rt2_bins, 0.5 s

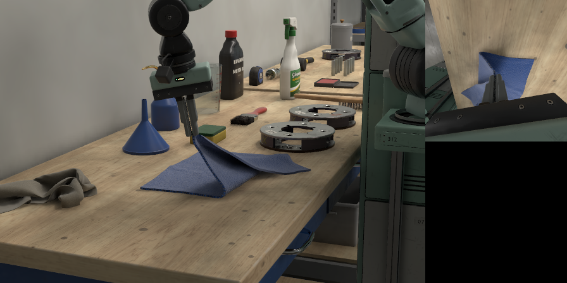R 455 -529 130, -14 12 -98, 35 -92 -16, 2. Camera 1663 27 432, -89 -38 -24, -39 92 -2

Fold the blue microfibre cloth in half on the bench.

0 136 78 85 146 123 194 248
